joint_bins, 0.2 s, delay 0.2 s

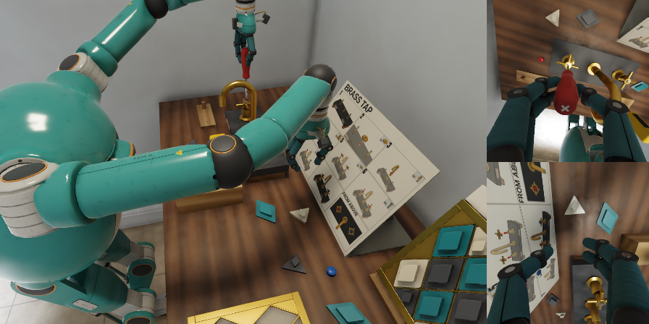R joints 113 33 -69 50 90 -98 -139, 633 -77 149, 0 0 -100, -100 -1 0, 44, tips 0 -31 146, 12 30 147, -12 30 147. L joints 130 72 -89 74 -69 102 -48, 554 310 286, -1 0 -100, 21 -98 0, 17, tips 0 18 145, 12 -18 146, -12 -15 146. Torso joints 425. Base. Camera 342 -656 692, 15 74 -65, 98 -21 -2

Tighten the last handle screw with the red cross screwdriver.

128 128 128 128 128 128 128 88 128 128 128 128 128 128 128 128 128 130 128 124 128 130 126 208 5 128 128 128 128 128 128 128 128 128 128 128 128 128
